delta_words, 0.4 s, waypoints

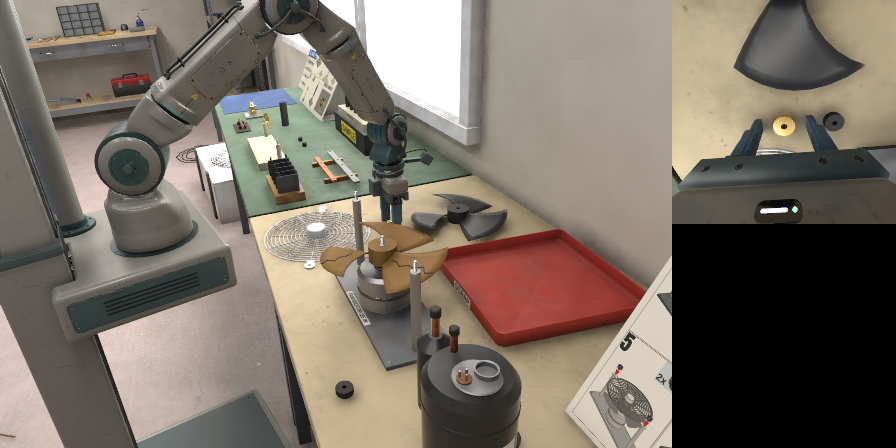R 82 544 1093, 0 100 0, 26 0 -97, 62. Camera 560, -4 44 90, 100 8 0

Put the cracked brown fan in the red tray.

R up 32 tipaway 0
